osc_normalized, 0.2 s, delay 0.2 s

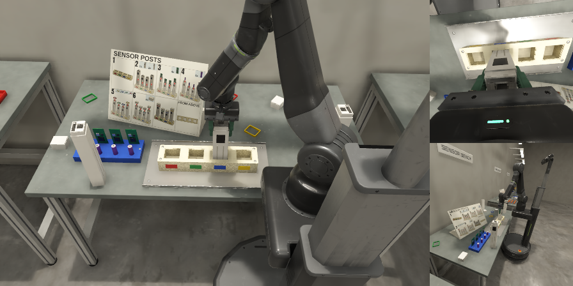R 311 264 178, 0 0 -100, -1 100 0, 55. Base. Camera -469 282 926, 70 0 -72, 2 -100 2

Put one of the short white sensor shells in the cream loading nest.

[0.000, 0.000, 0.000, -0.001, -0.006, 0.002, -0.27, 0.000, 0.000, 0.000]
